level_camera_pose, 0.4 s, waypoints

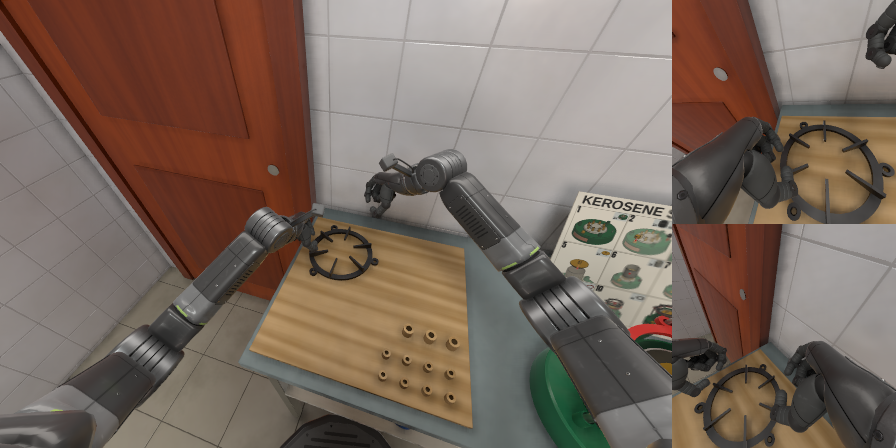R 86 450 504, -41 91 -8, -20 0 98, 13, tips 17 27 106, 18 67 108, 6 43 74, -10 40 66, -22 40 59. L -59 544 475, 41 91 8, 19 0 -98, 13, tips 18 -27 107, 17 -66 108, 6 -43 74, -10 -40 66, -21 -39 60. Base. Head 5 45. Camera 631, 0 71 70, 100 0 0
R521612376459591492480500598013t500500500i500500500m500500500r500500500l500500500 L485636369541591508519500402013t500500500i500500500m500500500r500500500l500500500 B500500500 E500500

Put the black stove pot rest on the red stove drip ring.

R521649376459591492480500598013t499499501i500501500l500500499 L486649369541591508519500402013r500499499
